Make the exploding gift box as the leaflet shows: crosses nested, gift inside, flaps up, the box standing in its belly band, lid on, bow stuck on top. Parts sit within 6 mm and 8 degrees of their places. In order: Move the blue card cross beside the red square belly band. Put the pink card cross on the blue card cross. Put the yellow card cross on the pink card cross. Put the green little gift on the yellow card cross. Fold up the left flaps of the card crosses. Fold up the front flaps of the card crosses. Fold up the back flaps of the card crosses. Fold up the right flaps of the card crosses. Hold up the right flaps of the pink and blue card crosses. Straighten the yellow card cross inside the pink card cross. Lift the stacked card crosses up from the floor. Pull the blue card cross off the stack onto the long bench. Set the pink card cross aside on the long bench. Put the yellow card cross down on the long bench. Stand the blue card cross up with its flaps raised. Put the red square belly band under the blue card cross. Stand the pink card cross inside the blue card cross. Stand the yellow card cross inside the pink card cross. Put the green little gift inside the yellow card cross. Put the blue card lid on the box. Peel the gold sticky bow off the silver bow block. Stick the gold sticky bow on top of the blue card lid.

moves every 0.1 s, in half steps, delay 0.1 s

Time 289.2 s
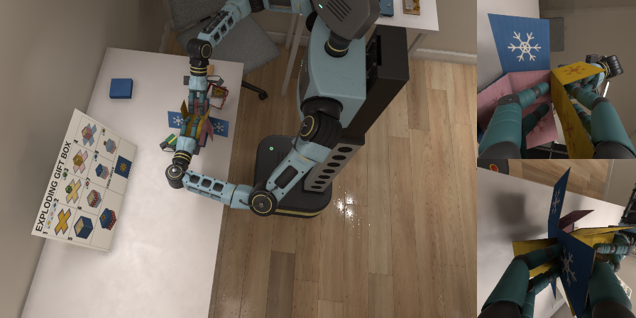C569 R468796413494575434493434425000t518503624i519511631m481509631r481502625e521750507 L464793397521515597502401515018t519517631i519482631m481482631r481530631e526774322

Lt500501500i500505500m500505500
Lt500496499i500505498m500505498r500494499
Lt500489497i500512495m500512495r500485497
Lt500496500i500504500m500504500r500495500
Lt500498501r500497501
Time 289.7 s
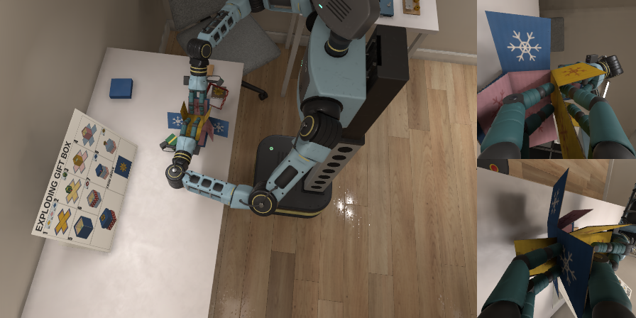C569 R468796413494575434493434425000t519503625i519511631m481510631r481502625e521750507 L464793397521515597502401515002t519510629i519492629m481491629r481522630e526774322

Lt500501502i500495503m500499503r500498502
Lt500502501m500502502r500497501
Lm500504500r500495500
Lt500502500i500498500m500505500r500494500
Rt500514490i500467478m500466477
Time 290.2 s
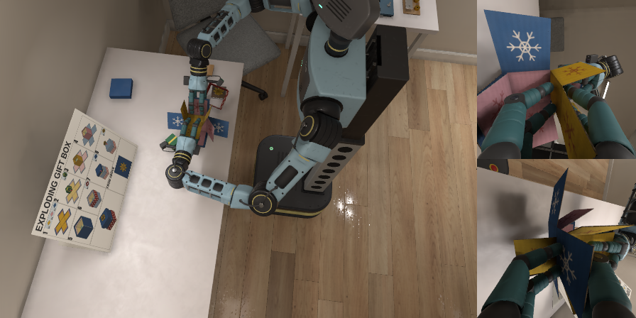C569 R468796413494575434493434426000t519502625i519511631m481510631r481502625e521751507 L464793397521515597502401515008t519512631i519488631m481493631r481518631e526774322

Lm500499500r500495500
Lm500499500r500495500
Lr500495500
Lr500495500
Lr500495500
